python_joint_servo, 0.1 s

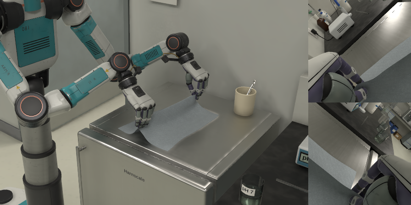R joints 46 5 -65 99 7 -99 69, 493 94 70, 2 0 -100, 100 -8 2, 0, tips 16 35 122, 22 49 119, 4 47 123, -12 48 119, -28 50 106. L joints 16 22 18 104 30 -86 -14, 516 383 72, 3 0 -100, -100 8 -3, 0, tips 16 -46 120, 20 -59 122, 2 -50 123, -12 -50 119, -28 -52 107. Torso joints 460. Camera 1245 -867 758, -53 72 -45, 80 60 1
right.servo_j([0.809, 0.093, -1.132, 1.730, 0.116, -1.733, 1.208])
right.gripper.move(0.000)
right.move_thumb(0.016, 0.035, 0.122)
right.move_index(0.022, 0.049, 0.119)
right.move_middle(0.004, 0.047, 0.123)
right.move_ring(-0.012, 0.048, 0.119)
right.move_little(-0.028, 0.050, 0.106)
left.servo_j([0.284, 0.390, 0.311, 1.817, 0.522, -1.510, -0.248])
left.gripper.move(0.000)
left.move_thumb(0.016, -0.046, 0.120)
left.move_index(0.020, -0.059, 0.122)
left.move_middle(0.002, -0.050, 0.123)
left.move_ring(-0.012, -0.050, 0.119)
left.move_little(-0.028, -0.052, 0.107)
torso.move(0.460)

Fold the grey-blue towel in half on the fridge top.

right.servo_j([0.861, 0.086, -1.109, 1.727, 0.118, -1.741, 1.175])
right.move_thumb(0.020, 0.067, 0.105)
right.move_index(0.019, 0.033, 0.111)
right.move_middle(0.005, 0.038, 0.118)
right.move_little(-0.027, 0.051, 0.106)
left.servo_j([0.335, 0.396, 0.309, 1.825, 0.525, -1.512, -0.232])
left.move_thumb(0.019, -0.070, 0.104)
left.move_index(0.020, -0.044, 0.117)
left.move_middle(0.005, -0.040, 0.117)
left.move_ring(-0.013, -0.050, 0.119)
left.move_little(-0.027, -0.052, 0.107)
